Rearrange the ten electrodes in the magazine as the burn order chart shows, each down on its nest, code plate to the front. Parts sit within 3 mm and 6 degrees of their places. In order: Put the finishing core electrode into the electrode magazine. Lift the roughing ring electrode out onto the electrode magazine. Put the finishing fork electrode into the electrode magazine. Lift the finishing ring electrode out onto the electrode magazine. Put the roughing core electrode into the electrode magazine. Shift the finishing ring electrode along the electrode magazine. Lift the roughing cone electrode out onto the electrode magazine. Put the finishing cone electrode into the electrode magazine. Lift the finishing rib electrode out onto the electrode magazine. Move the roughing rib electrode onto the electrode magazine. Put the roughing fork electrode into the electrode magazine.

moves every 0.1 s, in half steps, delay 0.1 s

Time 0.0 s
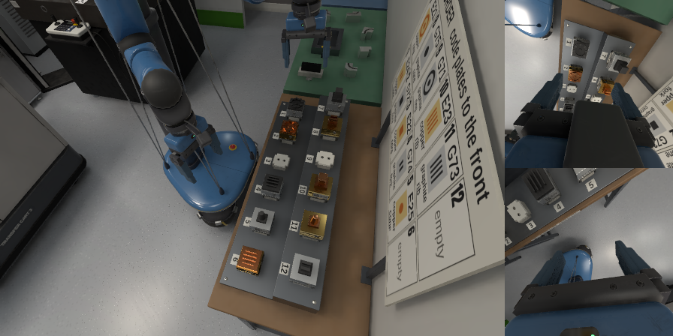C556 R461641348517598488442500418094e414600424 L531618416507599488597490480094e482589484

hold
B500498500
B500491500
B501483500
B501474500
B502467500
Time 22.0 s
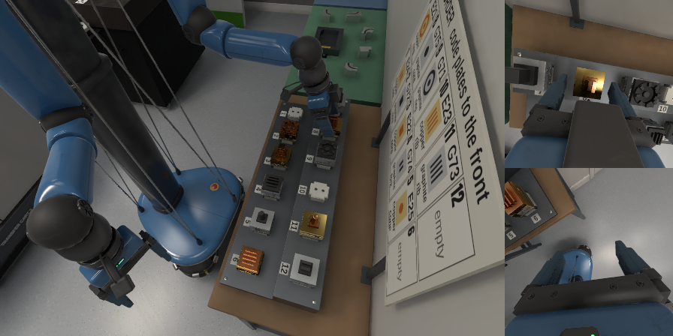C556 R438641280517598488442500419094e391600356 L549648386539591489471500404080e458595435

L503504500498500499460
hold
L497500500500500500460
L499498502500500500460
L500498500500500500490
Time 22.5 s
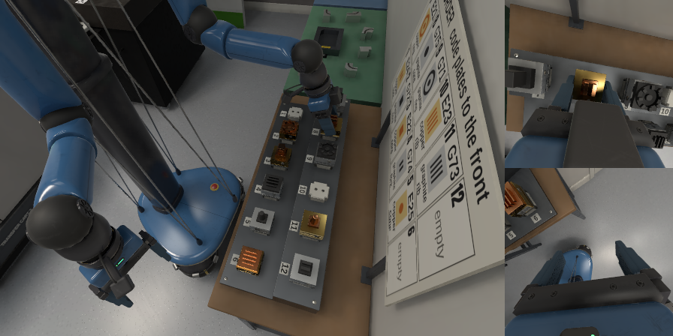C556 R438641280517598488442500419094e391600356 L549649386539591488471500404053e459595435

L500498500500500500490
L500498500500500500490
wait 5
L500490500
L499476502
L497452503
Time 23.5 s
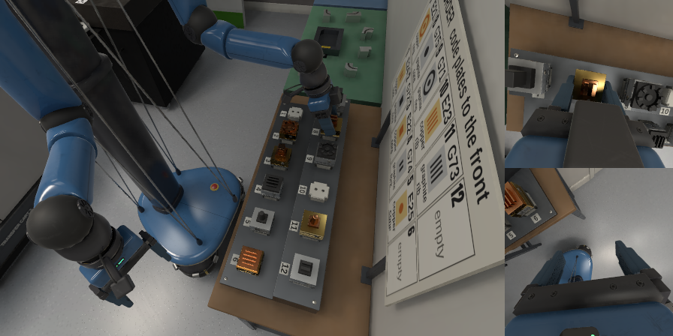C556 R438641280517598488442500419094e391600356 L549649386539591488471500404053e459595435

L491436511
L476434532
L464444556
L454466574
L446486583
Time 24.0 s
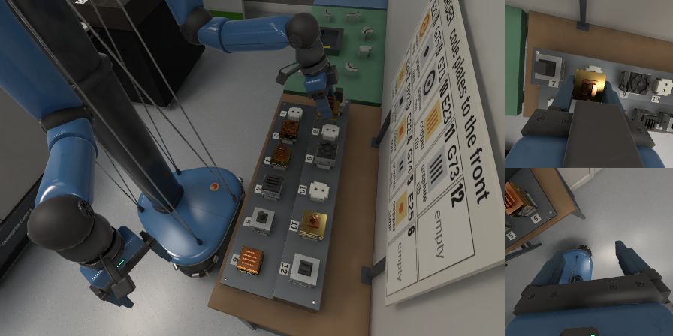C556 R439641280517598488442500419094e391600356 L545636392539591488471500404053e454597439

L444504586
L446520583
L452542572
L461560559
L473568538
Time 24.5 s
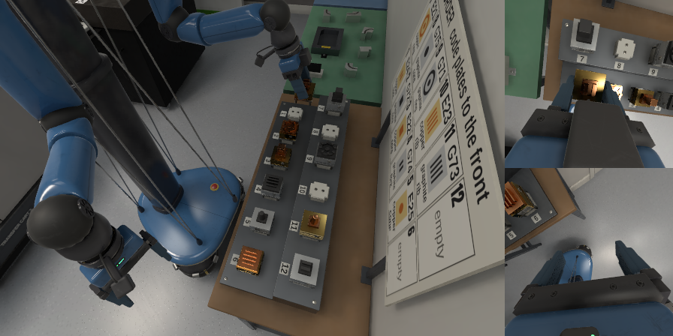C556 R438641280517598488442500419094e391600356 L531640414539591488471499404053e435601451

L486562520
L494544508
L497524503
L497508500
hold
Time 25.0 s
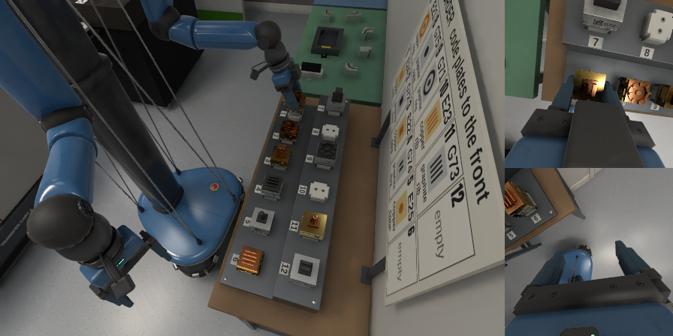C556 R438641280517598488442500419094e391600356 L527655420539591488471500404053e429600453

hold
hold
L497500500
L497508500
L497514500
